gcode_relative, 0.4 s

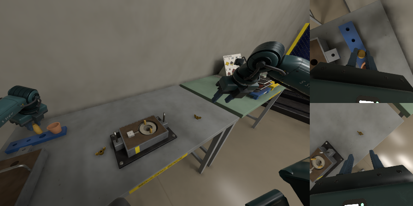R 403 -413 242, 42 -12 -90, -29 -96 -1, 48. L 643 452 97, 19 42 -89, 91 -41 0, 23. Base. Camera 115 -25 478, 80 -24 -55, -28 -96 0

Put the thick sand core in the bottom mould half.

T2 G91 G1 X-16.7 Y-57.8 Z51.3 A0.0 B-0.3 C-10.1 S16.9
